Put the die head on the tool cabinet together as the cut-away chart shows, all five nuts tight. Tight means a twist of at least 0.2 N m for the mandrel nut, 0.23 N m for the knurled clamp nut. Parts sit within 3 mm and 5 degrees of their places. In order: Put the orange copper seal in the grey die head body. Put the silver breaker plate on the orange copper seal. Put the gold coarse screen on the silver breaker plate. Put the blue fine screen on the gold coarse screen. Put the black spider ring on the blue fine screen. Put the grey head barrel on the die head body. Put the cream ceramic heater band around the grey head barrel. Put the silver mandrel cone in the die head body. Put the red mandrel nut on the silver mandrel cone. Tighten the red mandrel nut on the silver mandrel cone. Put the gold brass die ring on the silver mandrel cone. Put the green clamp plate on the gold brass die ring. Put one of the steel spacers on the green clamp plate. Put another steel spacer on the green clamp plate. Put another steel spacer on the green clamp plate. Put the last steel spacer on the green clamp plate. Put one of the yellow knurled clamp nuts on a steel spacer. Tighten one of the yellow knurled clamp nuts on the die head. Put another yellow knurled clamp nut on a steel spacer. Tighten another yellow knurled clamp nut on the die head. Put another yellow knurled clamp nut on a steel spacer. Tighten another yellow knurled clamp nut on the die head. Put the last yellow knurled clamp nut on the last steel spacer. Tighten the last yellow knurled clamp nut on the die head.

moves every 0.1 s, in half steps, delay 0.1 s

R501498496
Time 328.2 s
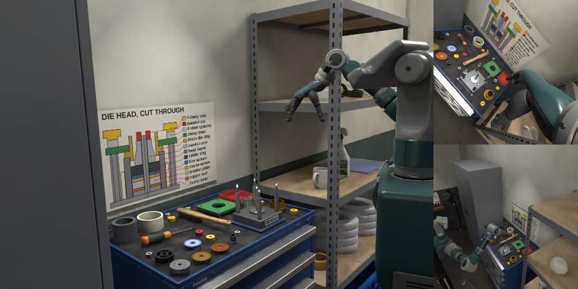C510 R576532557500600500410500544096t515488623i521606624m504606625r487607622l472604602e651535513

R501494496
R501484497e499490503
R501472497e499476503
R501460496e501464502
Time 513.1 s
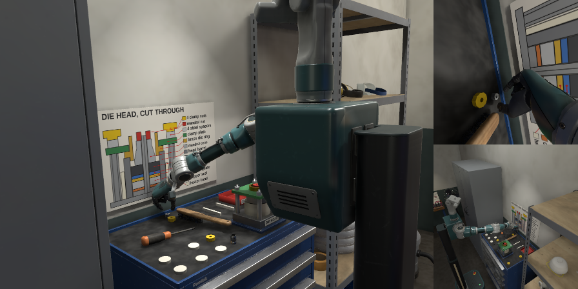C510 R446617576512587549403501522017t515524625i515569625m506543574r490541566l479539559e536535530

R502526493t500503500i500497500
R502518495t500506500i500495500
Ri500495500
Rt500505500i500495500
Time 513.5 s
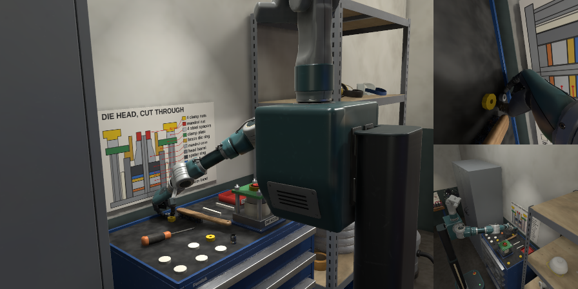C510 R446622576512587549403500522011t515528625i515566626m506543574r490541566l479539559e535538529

Rt500504500i500495500
Rt500505500i500495500
Rt500505500i500494500
R501496497t500502499i500497499
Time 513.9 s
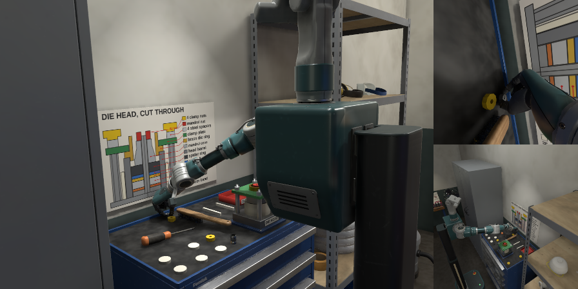C510 R446622576511587549403500522004t515533625i515561626m506543574r490541566l479539559e535538529

R503474497t501505498i501494498m500500498r500500498l500501498
R509448495501498502500i501495498m500500497r500500497l501500497
R531416491501496502500t501506499i501494499m500500497l501500497e546436526
R558404485500492500500t500505499i500496499m500500497r500500497l501501498
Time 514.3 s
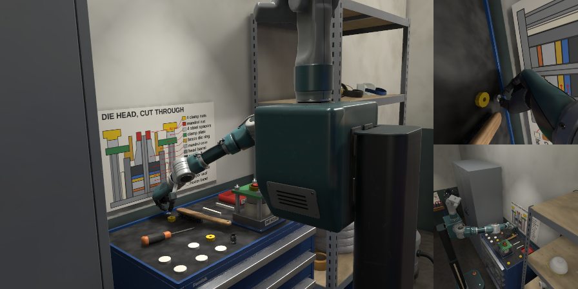C510 R449612575510587549402499521000t516538623i516555624m506543571r490540563l479539557e540531532

R589412480499488498500t499497501i499502501m500500503r500500503l500500503
R613434476499486498500t499500501i500499501
R625444474499484498500t500501501i500499501
R627448468497484499500i500496500
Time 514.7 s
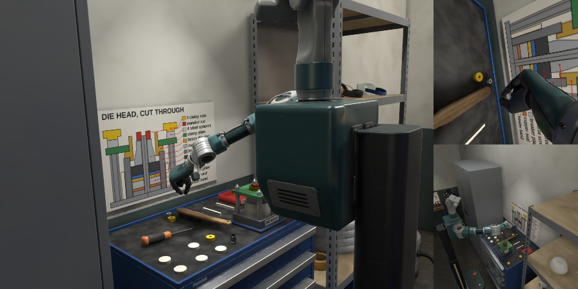C510 R467598572506586550401499513000t515538624i516554625m506543574r490540566l479539559e559521537

R624448465497484499500t500504500i500497500e652486496
R622448466499484498500t500501500i500499500e645492483
R621450469499484498500t500506498i501494498m500500499r500500499l500500499e649508471
R619450471499484498500t501511497i502488496m500500497r500500497l500500497e642518459
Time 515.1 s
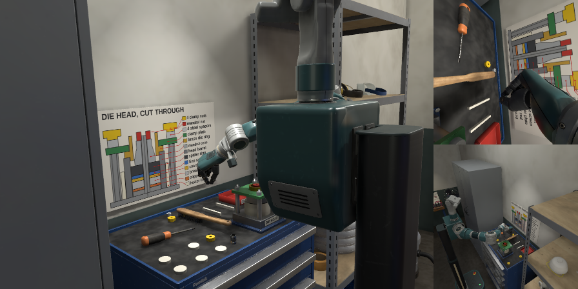C510 R492587566500586550400499501000t515539625i517552626m506543574r490540566l479539560e590517537

R622452472499482498500t501510498i501493498l501500497
R622452472499482498500t500508498i500497499m500500497r500500497
R622450472499484498500t500505499i500499500m500500499r500500499l500501500
R622450472499484498500t500506499m500500501r500500501l500500501
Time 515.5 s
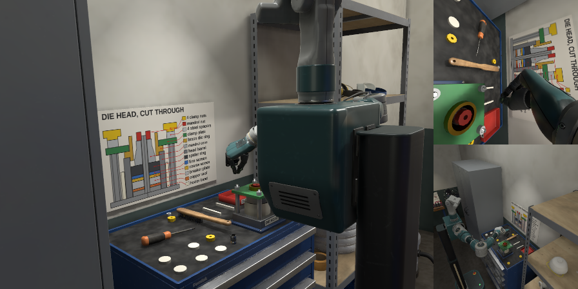C510 R521575560494586550401500488000t514540625i517551625m506543571r490540562l479539557e626526522

R625454474499482498500t501512496i501491497m500500501r500500501
R625468474497482499500t502513496i502489496m500500497r499501498l500501498
R606516476497486499500t502510496i502490496m500500497r500500497l500500498
R579560482499490498500t502510497m500500497r500500497l500500498
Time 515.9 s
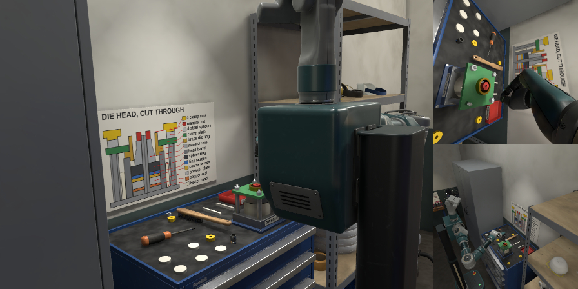C510 R545570555488586549403499476000t514542625i517552626m506543569r490541561l479540556e644541502

R541574489499494498500t502512496i502488496m500500497r500500497l500501498e525530451
R513562495t502513495i502487495m500500497l501501498
R497538499m500500497r500501497l501501498
R497518497t501510496i501489496m500501498l500501498
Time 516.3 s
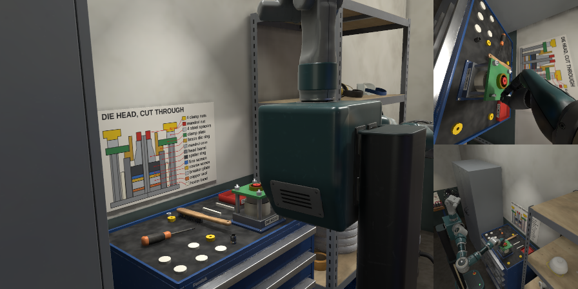C510 R550582554487587548404500474000t514542625i517552626m506543566r490541559l479541554e647545496

R499504496t502513495i502487495m500501498
Rr499501499l500501499
Rt502513496m500501499r499501499l500500499
Rl500500499
R499498498r500501499
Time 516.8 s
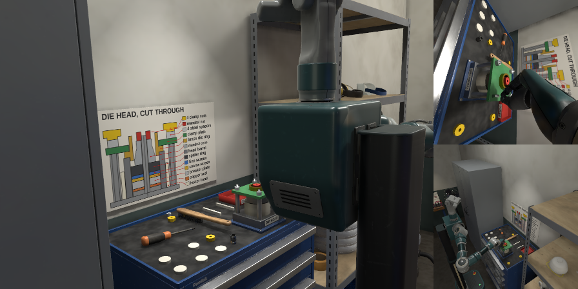C510 R550584554487587548404500474000t514543624i517552626m506545563r490542557l478542551e647544496

Rt502511496i501488496
hold
R497498497t502510496i501489496r500500501l501500501
Rt502509497i502490497m500499501
Rt502510496i502490496
Rt502511496i502489496
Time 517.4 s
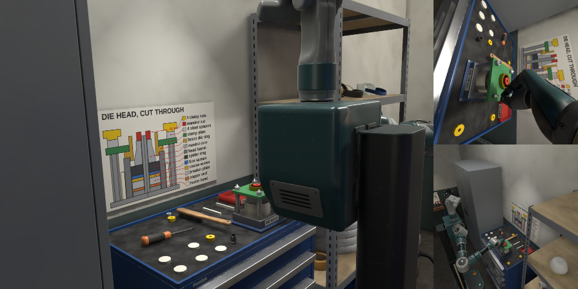C510 R550584554487587548404500474000t514542625i517551626m506545564r490543557l479542552e647544496

Rt501503500i500499500m500500502r500499502l500499501
Rt501503500i499501501m500499505r500498504l500498504
Rm500499507r500498506l500498505
Rt502511496i502490497m500500504r500499503l501499503
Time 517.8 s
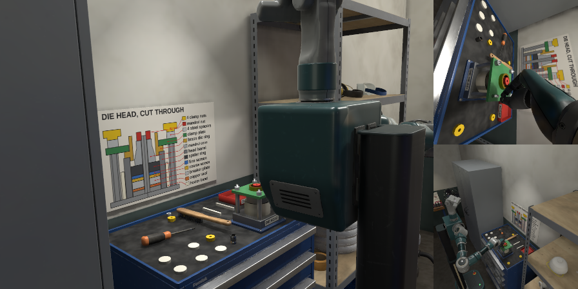C510 R550584554487587548404500474000t514541625i516552626m506543568r490541560l478540554e647544496

Rt502514495i502487495m500501499r500501499l501501499
Rm500500497r500500497l501501498
Rt502512496m500500497r500500497l500500498
Rt502513495i502487495m500500497r500501497l500500498
R499498498t502511496i502489496m500500497r500501497l500501498
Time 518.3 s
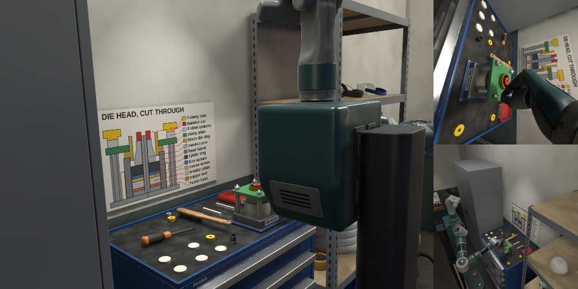C510 R550584554487587548404500474000t514542625i517552626m506544567r490541559l479540554e647544496

R499480498t502512496i502488496m500500497l500501498
R497456497t503512496
R473440501496512499500t503509497i502490497m500500501r500500501l501500500
R443436508490526497500t502505498i501495498m500500506r500500503l500499502
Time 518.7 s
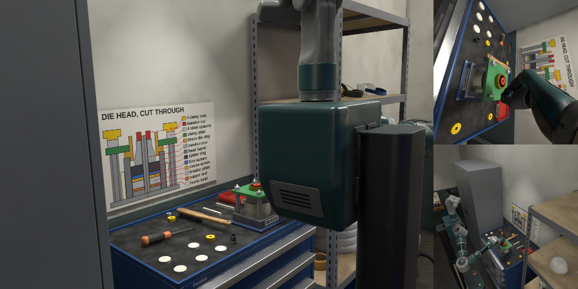C510 R549576554488587547403500477000t513542625i517551626m506544564r490542557l479541552e646542499

R411470520484540497500t501496499i499506500m500501508r500499508l500499504
R391516529480552499500t501501500i499504501m500500506
R381544529479556501500t501497499i498509501m500500505
R381548524478556504500t501502500i499503500r500500502l500500502
